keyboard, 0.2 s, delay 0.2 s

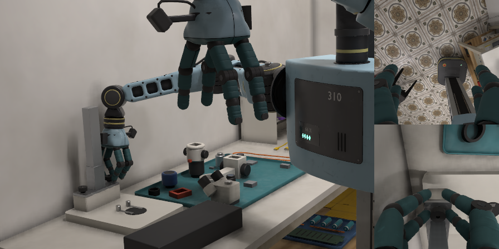R -234 482 1660, -8 99 -11, 82 1 -57, 14, tips 18 -15 131, 19 15 131, -19 21 132, -19 -17 131. L 35 137 771, 0 100 0, -47 0 88, 112, tips 19 66 131, 19 -66 131, -19 -66 131, -19 66 131. Base. Camera 567, -1 20 98, 100 5 0

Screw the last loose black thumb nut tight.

R> d3 f1 s5 e18 x14 thumb 0 0 1 index 0 0 1 middle 0 -2 -2 ring 0 3 -2
